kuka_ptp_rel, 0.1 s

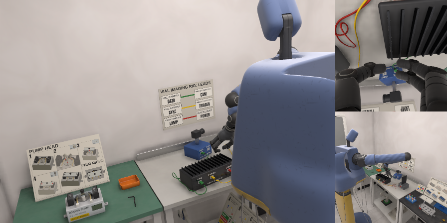R joints 100 49 -125 133 -59 -43 90, 651 -252 122, 51 -2 -86, 21 97 11, 22, tips 0 -23 158, 15 21 160, -15 21 160. Torso joints 823. Base. Camera -505 833 860, 81 -52 -29, -56 -82 -11

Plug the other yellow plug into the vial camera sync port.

PTP_REL {A1 0.08, A2 1.48, A3 0.59, A4 -2.60, A5 0.55, A6 2.64, A7 -2.89}
GRIP(21.9)
